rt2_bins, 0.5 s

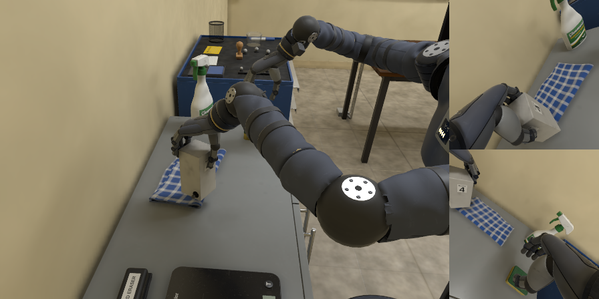R 500 -343 191, 0 0 -100, 100 -7 0, 45, tips 15 17 124, 21 77 125, 4 77 125, -13 77 122, -28 79 110. L 655 -57 147, 13 -1 -99, -84 52 -12, 59, tips 15 -9 124, 21 -82 125, 4 -83 125, -12 -83 122, -28 -83 109. Camera 540 643 607, 6 -85 -53, -100 -8 1

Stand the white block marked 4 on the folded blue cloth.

0 128 128 128 128 128 128 135 128 128 128 128 128 128 128 128 128 128 128 128 128 128 128 158 48 125 128 129 160 138 128 128 128 128 128 128 128 128 128 128 128 128 128 128 128
